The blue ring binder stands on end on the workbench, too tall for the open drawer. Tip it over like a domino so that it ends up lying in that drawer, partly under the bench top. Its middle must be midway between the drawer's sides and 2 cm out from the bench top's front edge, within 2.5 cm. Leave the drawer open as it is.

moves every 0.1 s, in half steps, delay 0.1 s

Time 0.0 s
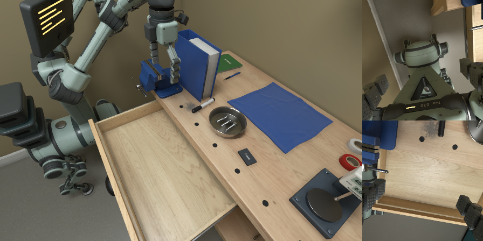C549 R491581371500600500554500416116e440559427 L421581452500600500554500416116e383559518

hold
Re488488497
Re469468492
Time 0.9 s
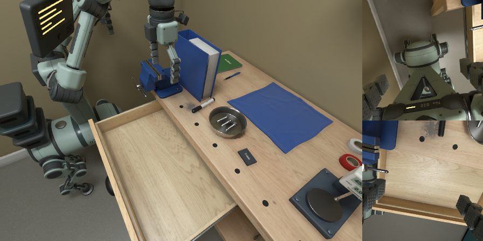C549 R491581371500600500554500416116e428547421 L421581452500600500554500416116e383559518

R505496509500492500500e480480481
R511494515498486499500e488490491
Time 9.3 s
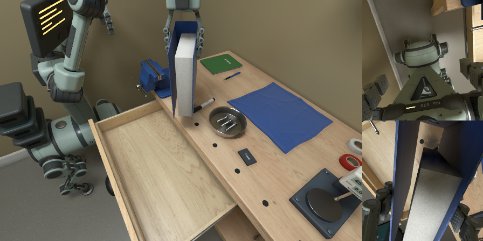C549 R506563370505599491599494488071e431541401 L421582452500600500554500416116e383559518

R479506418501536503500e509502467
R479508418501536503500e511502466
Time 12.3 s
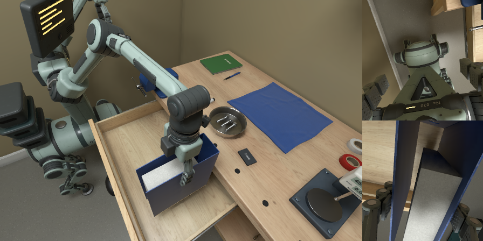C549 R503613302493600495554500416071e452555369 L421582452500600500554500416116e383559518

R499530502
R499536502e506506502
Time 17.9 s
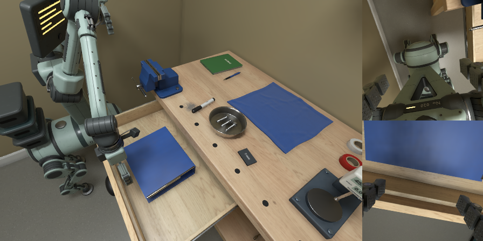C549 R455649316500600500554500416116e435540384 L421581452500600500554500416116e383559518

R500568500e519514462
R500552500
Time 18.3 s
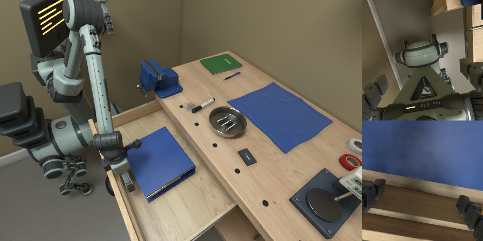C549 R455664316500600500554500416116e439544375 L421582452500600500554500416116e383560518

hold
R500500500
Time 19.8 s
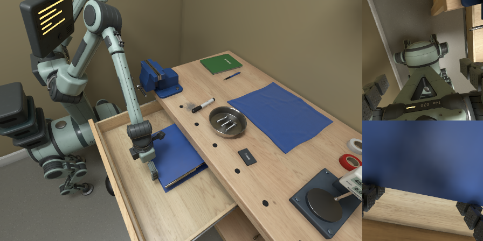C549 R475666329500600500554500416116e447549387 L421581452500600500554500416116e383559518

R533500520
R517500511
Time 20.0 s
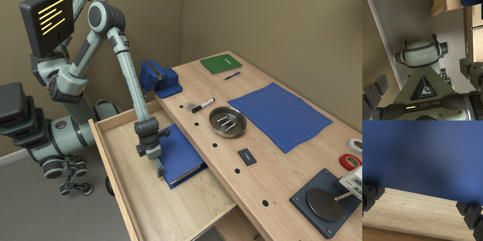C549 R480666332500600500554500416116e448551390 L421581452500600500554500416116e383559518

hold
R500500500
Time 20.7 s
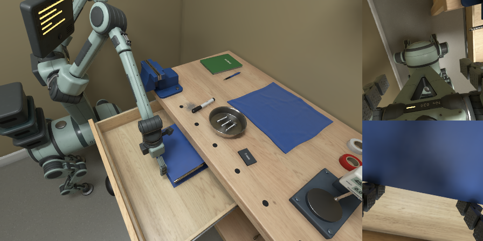C549 R481665333500600500554500416116e448551390 L421582452500600500554500416116e383560518

R478436485e467476513
R484418492e463476524
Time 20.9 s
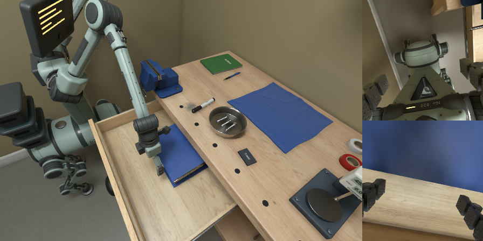C549 R479661331500600500554500416116e445548390 L421581452500600500554500416116e383559518

R490406494e462476526
R491410494e465480523
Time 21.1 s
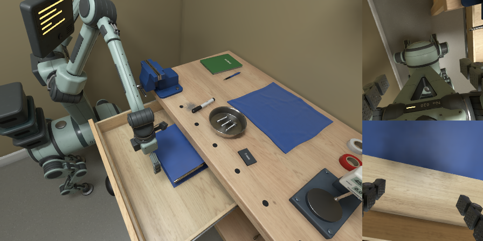C549 R477652330500600500554500416116e441545393 L421581452500600500554500416116e383560518

R493420495e472486517
R495440496e480490512
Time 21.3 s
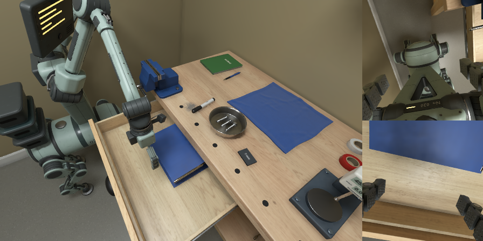C549 R476641329500600500554500416116e437543395 L421581452500600500554500416116e383559518

R497460497e489494506
R499480497
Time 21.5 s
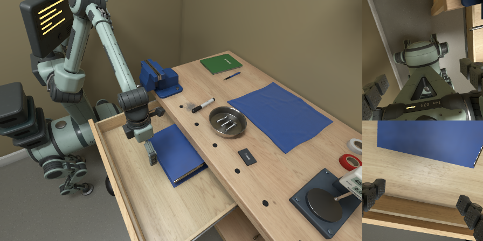C549 R475634329500600500554500416116e434541397 L421581452500600500554500416116e383559518

hold
hold
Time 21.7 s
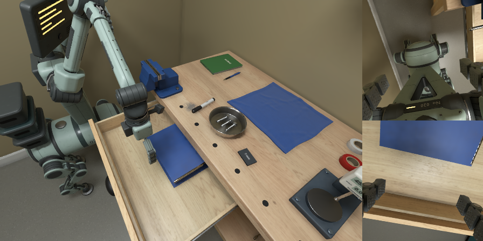C549 R475631329500600500554500416116e433541397 L421581452500600500554500416116e383559518

hold
hold
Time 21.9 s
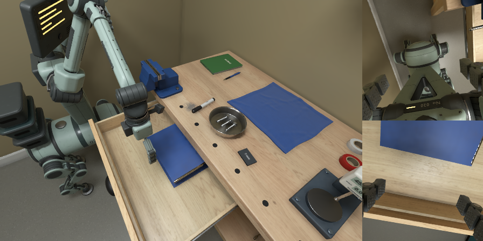C549 R475631329500600500554500416116e433541397 L421581452500600500554500416116e383559518

hold
hold
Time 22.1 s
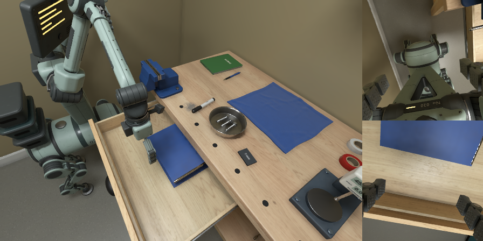C549 R475631329500600500554500416116e433541397 L421581452500600500554500416116e383559518

hold
hold
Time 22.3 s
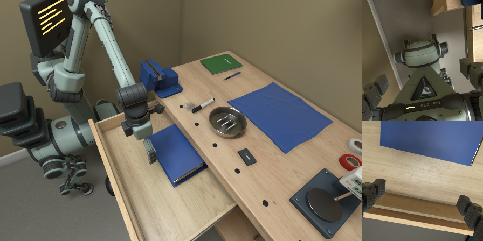C549 R475631329500600500554500416116e433541397 L421581452500600500554500416116e383559518

hold
hold
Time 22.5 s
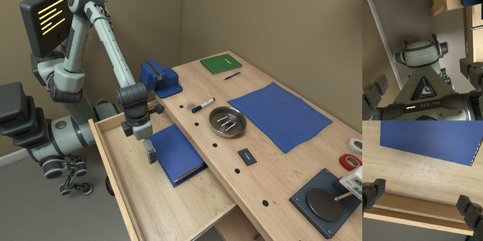C549 R475631329500600500554500416116e433541397 L421581452500600500554500416116e383559518

done
